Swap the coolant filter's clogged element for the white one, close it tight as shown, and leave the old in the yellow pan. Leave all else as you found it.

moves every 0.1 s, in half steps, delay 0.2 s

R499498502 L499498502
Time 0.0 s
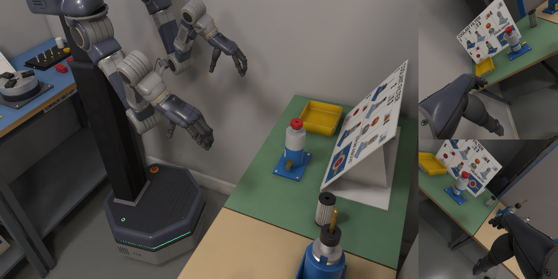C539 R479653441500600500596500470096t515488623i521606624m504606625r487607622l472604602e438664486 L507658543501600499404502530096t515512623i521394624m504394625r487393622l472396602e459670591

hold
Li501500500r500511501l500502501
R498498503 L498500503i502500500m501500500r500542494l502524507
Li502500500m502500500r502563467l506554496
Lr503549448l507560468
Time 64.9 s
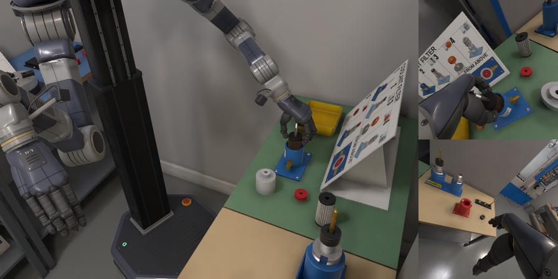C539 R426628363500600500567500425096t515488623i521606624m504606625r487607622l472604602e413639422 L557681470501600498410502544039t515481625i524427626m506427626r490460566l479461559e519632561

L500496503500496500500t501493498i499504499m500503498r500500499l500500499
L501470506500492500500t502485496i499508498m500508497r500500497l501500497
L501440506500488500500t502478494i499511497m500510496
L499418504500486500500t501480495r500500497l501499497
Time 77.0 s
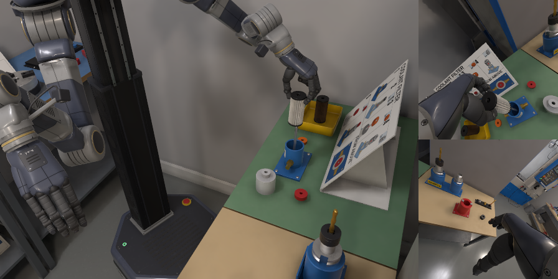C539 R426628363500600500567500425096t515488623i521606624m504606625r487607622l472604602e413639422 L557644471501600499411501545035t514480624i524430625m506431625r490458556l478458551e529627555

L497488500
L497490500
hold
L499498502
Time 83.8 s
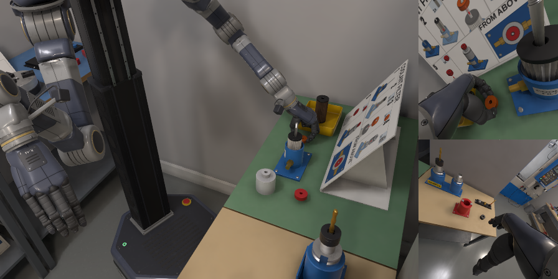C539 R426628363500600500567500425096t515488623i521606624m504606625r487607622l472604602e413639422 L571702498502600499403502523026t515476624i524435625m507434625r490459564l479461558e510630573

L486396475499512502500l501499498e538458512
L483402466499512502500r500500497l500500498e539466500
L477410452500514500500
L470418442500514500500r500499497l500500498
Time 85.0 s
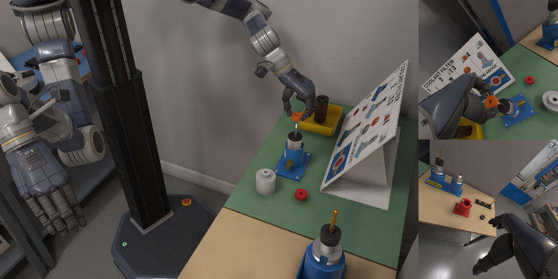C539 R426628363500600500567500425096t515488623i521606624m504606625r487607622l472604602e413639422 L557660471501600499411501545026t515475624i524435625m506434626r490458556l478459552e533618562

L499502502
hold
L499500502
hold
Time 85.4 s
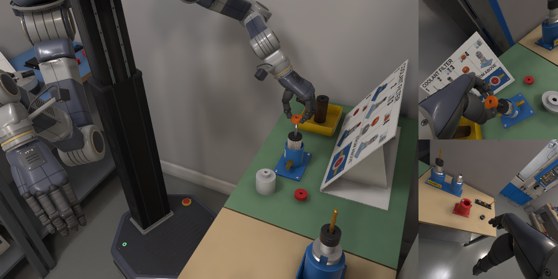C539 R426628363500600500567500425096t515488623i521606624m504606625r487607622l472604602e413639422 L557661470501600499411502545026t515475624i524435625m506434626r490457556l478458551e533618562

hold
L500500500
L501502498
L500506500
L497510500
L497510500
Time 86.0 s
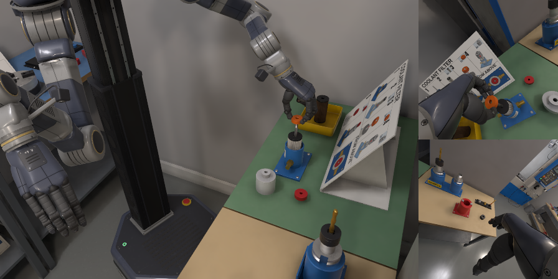C539 R426628363500600500567500425096t515488623i521606624m504606625r487607622l472604602e413639422 L558661470501600499411502545026t515475624i524435625m506434626r490457556l478458551e533618562

L499510502
L499510502
L499510502
L497510500
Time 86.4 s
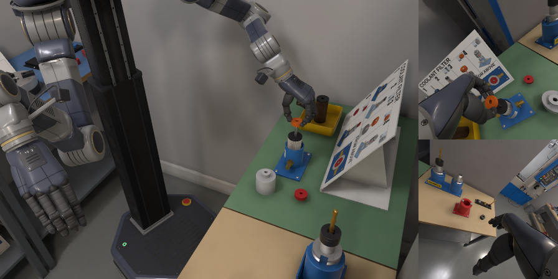C539 R426628363500600500567500425096t515488623i521606624m504606625r487607622l472604602e413639422 L558664470501600499411502545026t515475624i524435625m506434626r490457556l478458551e532620562

L497510500
L499510502
L499508502
L498508499
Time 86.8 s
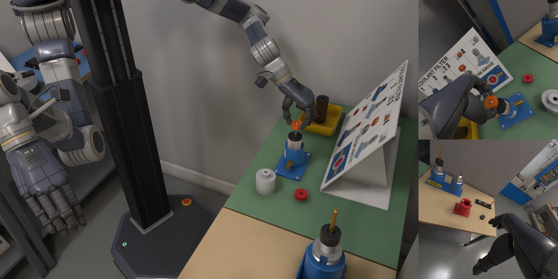C539 R426628363500600500567500425096t515488623i521606624m504606625r487607622l472604602e413639422 L557667470501600499411501545026t515475624i524435625m506434626r490457556l478458551e531621562

L497510500
L497510500
L497510500e503498500
L497510500
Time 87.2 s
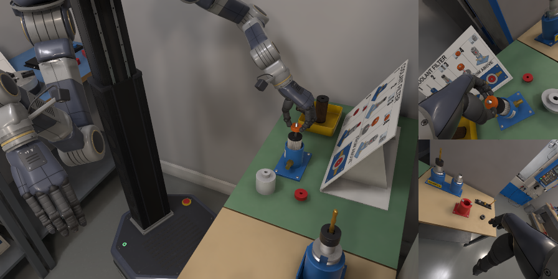C539 R426628363500600500567500425096t515488623i521606624m504606625r487607622l472604602e413639422 L557669470501600499411502545025t515476624i524436625m506434626r490457556l478458551e530621562

L497508500
L496510502
L496510502
L499510502
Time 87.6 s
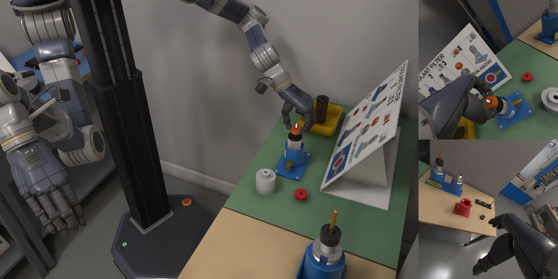C539 R426628363500600500567500425096t515488623i521606624m504606625r487607622l472604602e413639422 L557671470501600499411502545025t515475624i524436625m506434626r490457556l478458551e530622562

L497510500
L497508500
L496508502
hold
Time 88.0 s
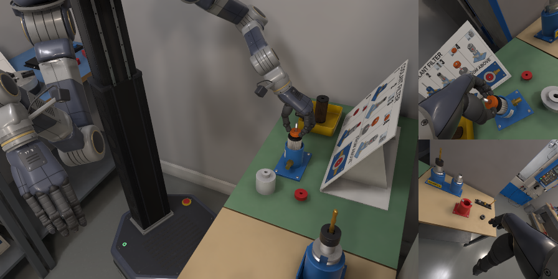C539 R426628363500600500567500425096t515488623i521606624m504606625r487607622l472604602e413639422 L557674470501600499411502545025t515475624i524436625m506434626r490457556l478458551e530622562

hold
L497500500
hold
Lt501487497i499506499m500508497
L499500502t500496499i500502499m500503499
L500500500500498500500t500501500i500499500m500499500
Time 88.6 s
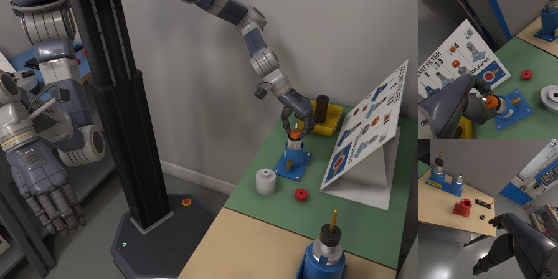C539 R426628363500600500567500425096t515488623i521606624m504606625r487607622l472604602e413639422 L557675470501600499411502545025t515475624i524435625m506434626r490457556l478458551e529623562

L500500500500496500500t500502500i500498500m500498500
L500496500500496500500t500503500i500497500m500497500
L499484502t500504500i500496500m500496500
L494472501t500511500i500487500m500487500r500500503l500502504
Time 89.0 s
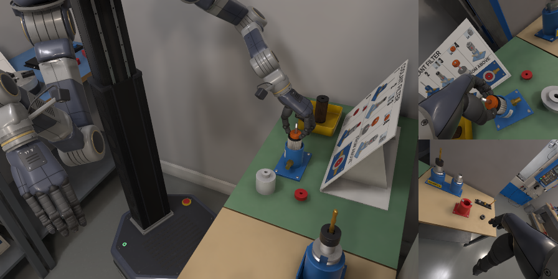C539 R426628363500600500567500425096t515488623i521606624m504606625r487607622l472604602e413639422 L557675470501600499410501544029t514478624i524434625m506432626r490457556l478458551e529623562

L485478490t500518500i500480500m500481499r500501504l500501503
L471496475500502500500t501523500i499475500m500476499r500502507l501502506
L454514461t501516500i499482500m500483499r500501504l501500503e507516459
L445524449r499499503l500500503e505522445
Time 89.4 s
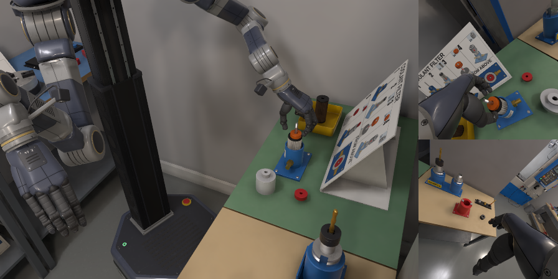C539 R426628363500600500567500425096t515488623i521606624m504606625r487607622l472604602e413639422 L555671468501600499410501544062t514493625i524416626m506415626r490458559l478460554e530624559

L443534445r500500502l500500502e497530439
L442540447500502500500r500500502l501501503e491530440
L444542448l501500501e487528439
L448542449r500501501l500500501e485526441
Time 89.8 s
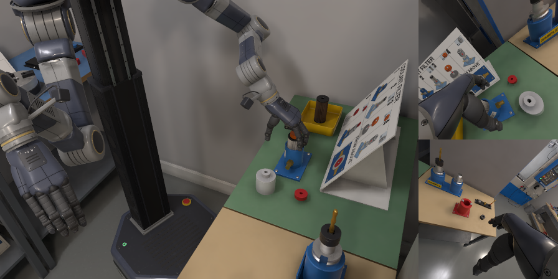C539 R426628363500600500567500425096t515488623i521606624m504606625r487607622l472604602e413639422 L544678456501600499410501544087t515505624i523402626m506402625r490459564l478460558e530630546

L457544460r500501501
L468542473498502499500
L482528487
L494512498
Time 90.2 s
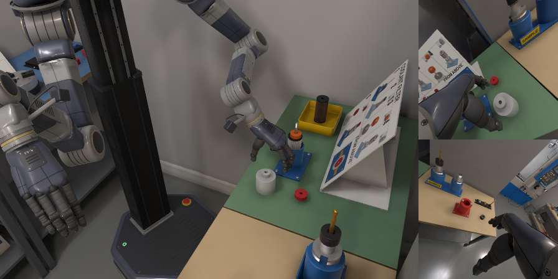C539 R426628363500600500567500425096t515488623i521606624m504606625r487607622l472604602e413639422 L533687446501600499411501545087t515505624i523402626m506402625r490460565l478461559e526635536

hold
L500500503
hold
hold
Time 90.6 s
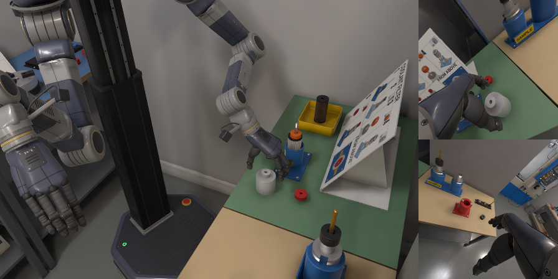C539 R426628363500600500567500425096t515488623i521606624m504606625r487607622l472604602e413639422 L532690445501600499411502546087t515505624i523402626m506402625r490460566l478461560e526635535

L497524505t500496500i500503500m500505500
L497546508t500488500i500511500m500513500
L498534506t500488500e496502499
L499512502500502500500t499489500i500510500m500512501
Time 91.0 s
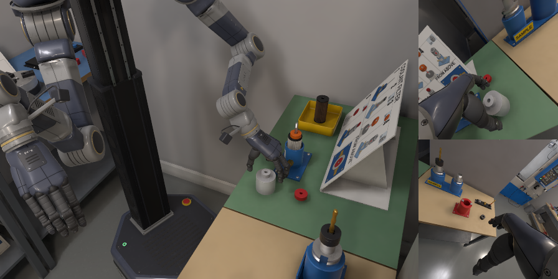C539 R426628363500600500567500425096t515488623i521606624m504606625r487607622l472604602e413639422 L532696445501600499411502546077t516500625i523407626m506408625r490460566l478461560e524637536

L500502500500504500500t499489500i500510500m500512501
Lt500490500i500510500m500510500
L499498502500504500500t501500500i500502500m500501499
L499500502t501489499i500502499m500505498r500500499l501500499
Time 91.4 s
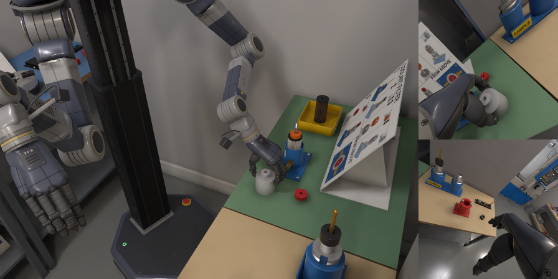C539 R426628363500600500567500425096t515488623i521606624m504606625r487607622l472604602e413639422 L532697445501600499412502547054t515489625i524419626m506421626r490460566l478461560e525636536

L499500502500502500500t501476496i499507499m500511497r500500497l501500497
L500494503500502500500t502468493i499513498m500515496
L502470501r500500497l501500497
L503440502t502468492i499517497m500519495r500500497
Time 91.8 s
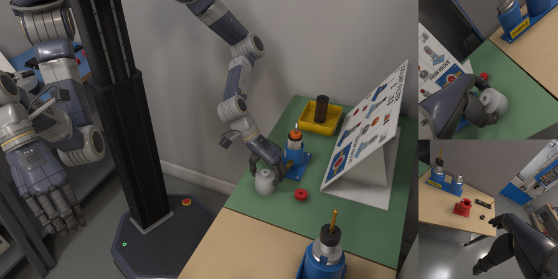C539 R426628363500600500567500425096t515488623i521606624m504606625r487607622l472604602e413639422 L532697445501600499413501549051t515486624i524419625m506420625r490460563l479461557e525636536

L509416511l500500498e523480509
L517404522500498500500r500500497l500500498e528474515
L524404529e527474521
L529410535i498516498r500499497l500499498e524472524
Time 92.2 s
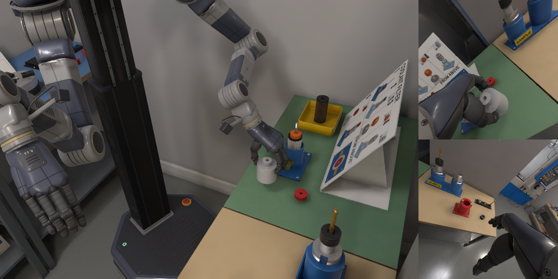C539 R426628363500600500567500425096t515488623i521606624m504606625r487607622l472604602e413639422 L534680447501600499413502549051t516487624i524420625m506421625r490460560l479461554e529632538

L538414536500498500500e524470529
L546418539e523468531
L551426546r499499499l500499499e520468538
L555432551500498500500e515468545
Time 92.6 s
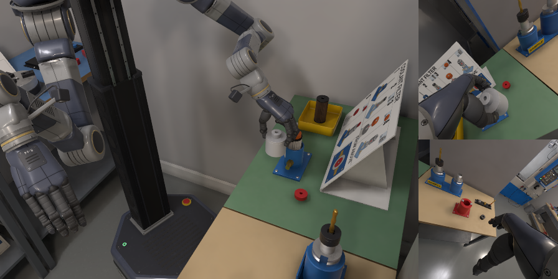C539 R426628363500600500567500425096t515488623i521606624m504606625r487607622l472604602e413639422 L542661455501600498412502548051t516487624i524420625m506421625r490459557l479460553e534625545

L555446554e507470549
L551462553t501467492r500499499l500499499
L537490541
L524518529500498500500
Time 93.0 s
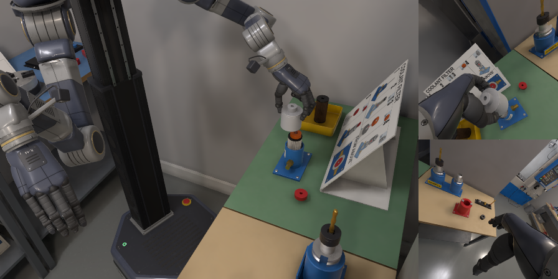C539 R426628363500600500567500425096t515488623i521606624m504606625r487607622l472604602e413639422 L554650467501600498412502547051t515487624i524420625m506421625r490458557l478458552e535619557

L511538515
L501548506501498498500
L496552502e482516505
L496546502e487512505
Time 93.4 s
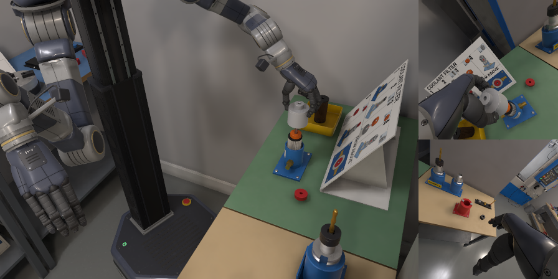C539 R426628363500600500567500425096t515488623i521606624m504606625r487607622l472604602e413639422 L558657471501600499411501546051t515487624i524420625m506421625r490458556l478458551e531622561

L498530503e490508503
L497514500
L497506500
L496504499
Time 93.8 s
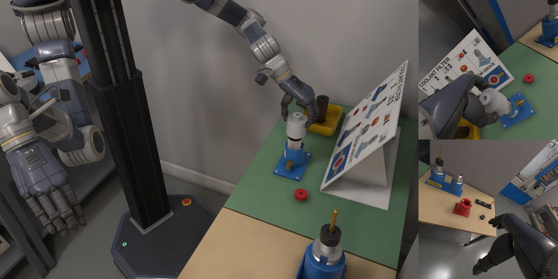C539 R426628363500600500567500425096t515488623i521606624m504606625r487607622l472604602e413639422 L558665471501600499411502546051t515487624i524420625m506421625r490458556l478458551e528624562

hold
hold
L499498502
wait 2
L499500502
L497502500
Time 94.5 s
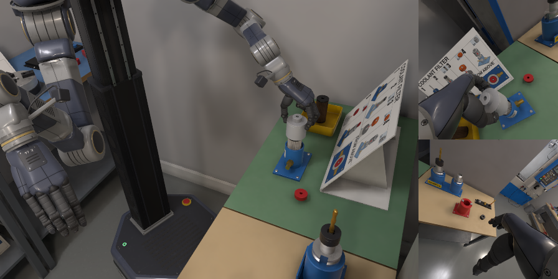C539 R426628363500600500567500425096t515488623i521606624m504606625r487607622l472604602e413639422 L558666470501600499411502546051t515487624i524420625m506421625r490458556l478458551e528624562

L497504500
L499506502
L500508503
L499510502
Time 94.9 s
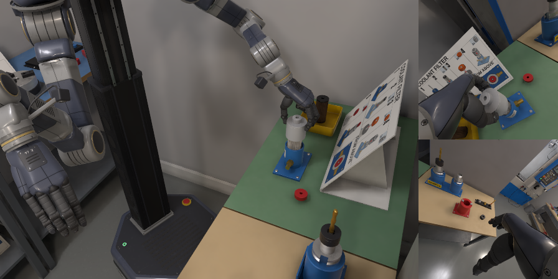C539 R426628363500600500567500425096t515488623i521606624m504606625r487607622l472604602e413639422 L557667470501600499411502546051t515487624i524420625m506421625r490458556l478458551e528625562

L499510502
L499512502t504467492r500499500
L499510502
L499508502
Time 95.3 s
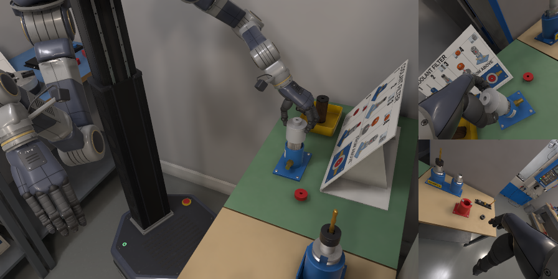C539 R426628363500600500567500425096t515488623i521606624m504606625r487607622l472604602e413639422 L558670470501600499411502546051t514487624i524420625m506421625r490457556l478458551e526626562

L499508502
L500508500
L500508500
L498510499
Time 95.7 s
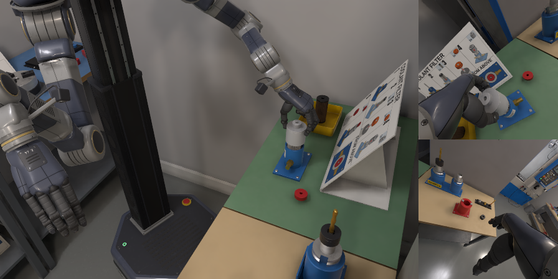C539 R426628363500600500567500425096t515488623i521606624m504606625r487607622l472604602e413639422 L558672471501600499411502546051t515487624i524420625m506422625r490457556l478458551e526626562

L500510500
L500510500
L500510500
L500508500
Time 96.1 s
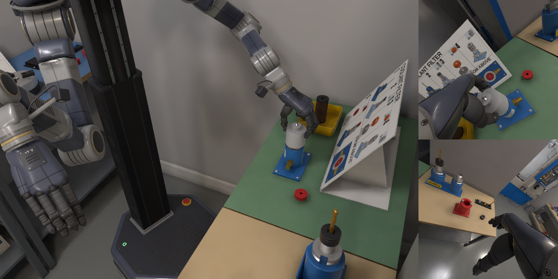C539 R426628363500600500567500425096t515488623i521606624m504606625r487607622l472604602e413639422 L558674471501600499411502546051t515487624i524421625m506422625r490457556l478458551e525627562

L500506500
L500504500
hold
hold
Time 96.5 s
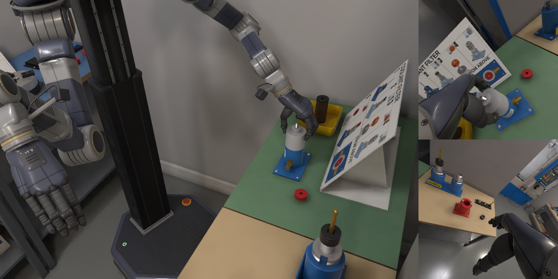C539 R426628363500600500567500425096t515488623i521606624m504606625r487607622l472604602e413639422 L558676471501600499411502546051t515487624i524421625m506422625r490457556l478458551e524628562

L499498502
hold
hold
hold
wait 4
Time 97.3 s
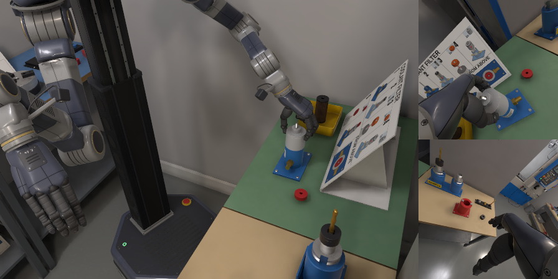C539 R426628363500600500567500425096t515488623i521606624m504606625r487607622l472604602e413639422 L558676471501600499411502546051t515487624i524421625m506422625r490457556l478458551e524628562

L496498499500498500500t502471494i498513498m500514497
L494500498t501488499i499505500m500506499
L496500499499496502500t500501500i500499500m500499500
L496496499499494502500t500502500i500498500m500499500
L498474499500490500500t501503500i500497500m500498500
L501452498500484500500t501503500i500497500m500497500
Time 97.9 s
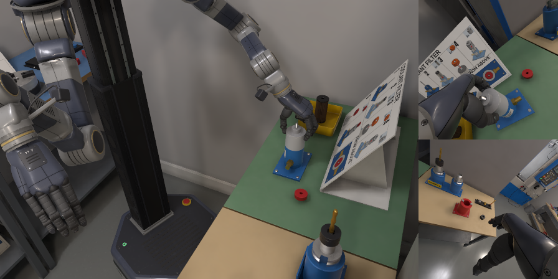C539 R426628363500600500567500425096t515488623i521606624m504606625r487607622l472604602e413639422 L558676470501600499410501543054t515489624i524419626m506420626r490457556l478458551e524629561

L500454490500480500500t501509500i500491500m500490500r500502503l501502502
L497472476500478500500t500508500r500503504l500501503
L496500453501478498500t500504500r500502507l501502505e522508430
L496528433501480498500l500501504e522508413
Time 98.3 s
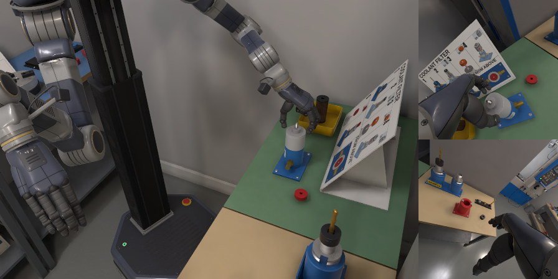C539 R426628363500600500567500425096t515488623i521606624m504606625r487607622l472604602e413639422 L558668468501600498405501532068t516496625i524412626m506413626r490458558l478459552e526630554

L496544426500480500500r500500504e513510409
L496552429500480500500l500500502e506508411
L496558433500480500500r500500502e501504415
L496562436498478499500t500499500l501500502e496502416
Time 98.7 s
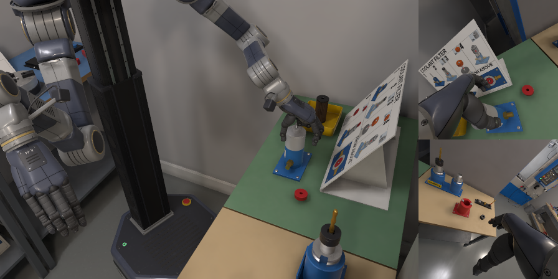C539 R426628363500600500567500425096t515488623i521606624m504606625r487607622l472604602e413639422 L557675453501600499401501516073t515498624i524409626m506410626r490460564l478460557e530632535

L497564439498478499500e491498415
L494564442498480499500e487496418
L498560454498484499500e485494428
L500554468498490499500e485494445
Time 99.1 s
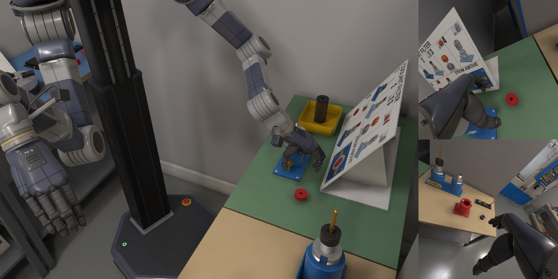C539 R426628363500600500567500425096t515488623i521606624m504606625r487607622l472604602e413639422 L557689439501600500400501499073t515497624i524409626m506410626r490460566l479460559e528632516

L500534486498494499500
L501512498
hold
L500500503
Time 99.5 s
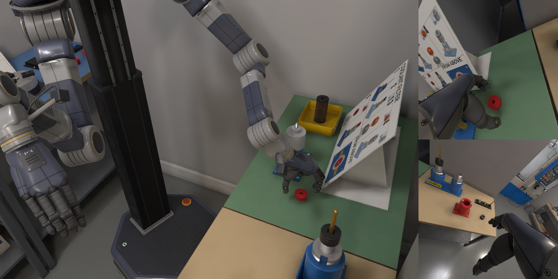C539 R426628363500600500567500425096t515488623i521606624m504606625r487607622l472604602e413639422 L557699433501600500400501492073t515497624i524409626m506410626r490460566l479460559e526631508

hold
hold
L499516504t500496500i500503500m500504500
L500532507t500488500i500511500m500512500
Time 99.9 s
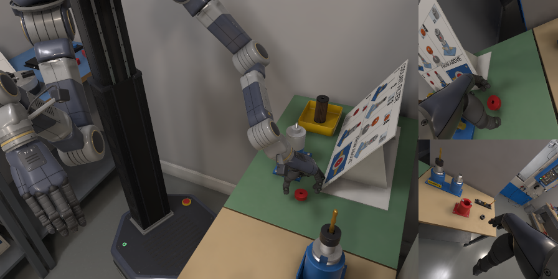C539 R426628363500600500567500425096t515488623i521606624m504606625r487607622l472604602e413639422 L557699433501600499400501492073t515497624i524409626m506410626r490460566l479460559e526631509

L500522507i500511500m500512500
L499506504500498500500t499489500i500511500m500512500
L500500503500496500500t499490500i500512500m500513500
Lt500491500i500513500m500513500
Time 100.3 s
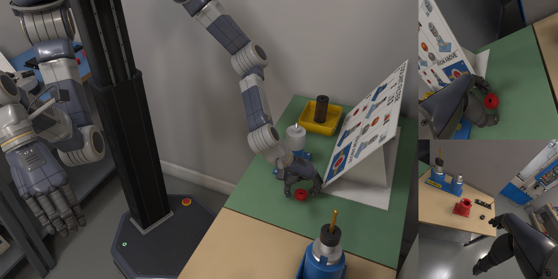C539 R426628363500600500567500425096t515488623i521606624m504606625r487607622l472604602e413639422 L557704434502600500400501492051t515486625i524420626m506421626r490460566l479460559e524632508

L499498502500498500500t500490500i500512500m500506500
L499498502500496500500t500497500i500504500m500502499
L500498503500496500500t501493498i499504498m500505497
L500494503500496500500t502485496i498507497m500509496r500500497l500500498
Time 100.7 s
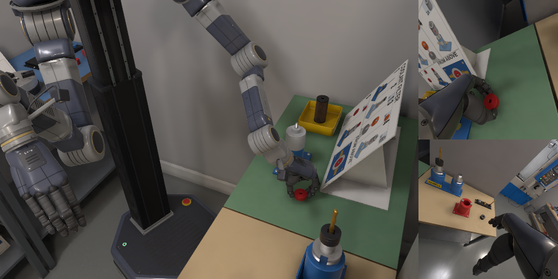C539 R426628363500600500567500425096t515488623i521606624m504606625r487607622l472604602e413639422 L557704433501600500401501489032t514479625i524432626m506432626r490460566l479460559e524632507

L500470503500494500500m500507498
L501442506500492500500t501484496i499508498m500508498r500500497l501500497
L503420517500492500500t501484496i499509498r500500497e522490518
L503408527500492500500t501482496i499510498m500509497l501499498e526488526
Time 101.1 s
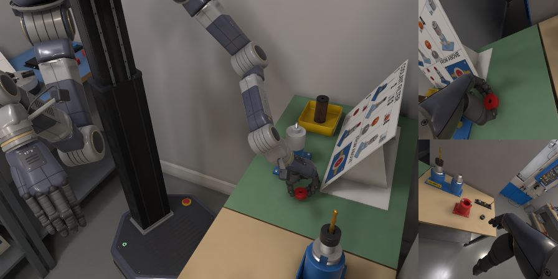C539 R426628363500600500567500425096t515488623i521606624m504606625r487607622l472604602e413639422 L557700434501600500401501485030t515478624i524432625m506434625r490460563l479460557e525631508

L502408538500490500500t502480495i499511497m500510496r500500497l500500498e523492531
L500412549500490500500t502478494i498512497m500511496l500500498e517494534
L499420558500490500500r500499497l500500498e514496539
L498426565502490501500l500499498e512498542
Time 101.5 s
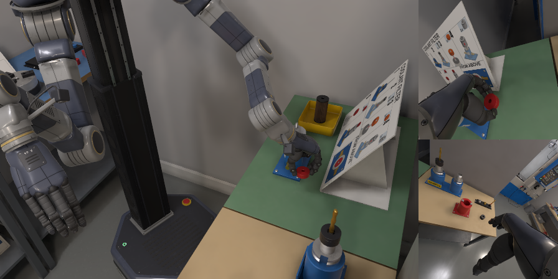C539 R426628363500600500567500425096t515488623i521606624m504606625r487607622l472604602e413639422 L558680440502600499402502478030t515478624i524432625m506434625r490460560l479460554e530630515

L501434572502492501500r500499498l500499498e509502546
L503442576500492500500e507502549
L500450580502490501500r499499499l500499499
L496458578502490501500
